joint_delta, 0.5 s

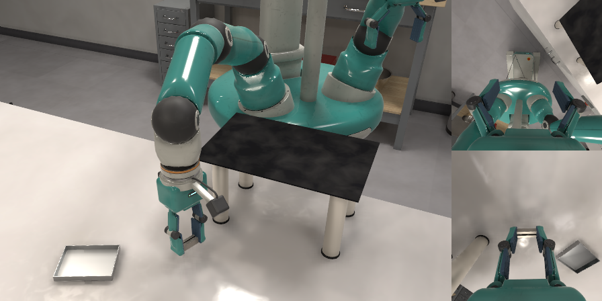R joints 28 49 43 -16 75 -50, 573 -516 45, 6 1 -100, 40 -92 1, 35. L joints -43 36 59 -15 99 42, 437 -41 299, 0 0 -100, 0 -100 0, 96. Torso joints 499. Camera 1159 -648 604, -80 28 -53, 33 94 -1

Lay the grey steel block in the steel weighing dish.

R539488467521498568494
